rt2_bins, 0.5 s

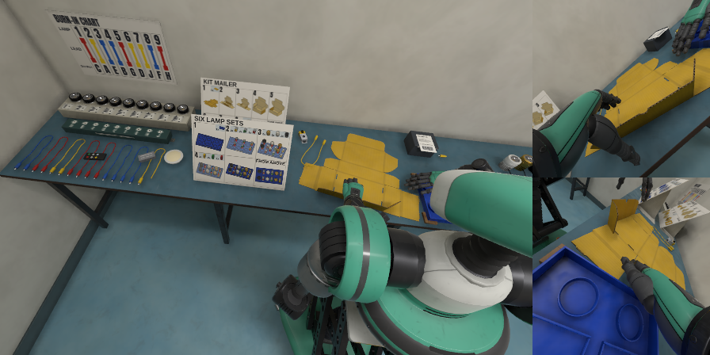R 522 -322 815, 0 0 -100, 3 100 0, 30, tips 55 104 74, 27 143 97, 5 153 102, -18 145 97, -40 123 85. L 389 63 891, 31 -8 -95, -93 19 -32, 96, tips 15 12 123, 21 -106 124, 4 -106 126, -13 -107 122, -28 -104 102. Base. Camera -171 385 1746, 58 4 -82, 13 -99 5

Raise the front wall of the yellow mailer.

0 128 128 128 128 128 130 176 128 128 128 128 128 128 128 128 128 128 128 128 128 128 128 131 127 122 128 128 128 29 128 120 129 128 137 129 128 136 127 128 137 128 128 134 131 128 128 128
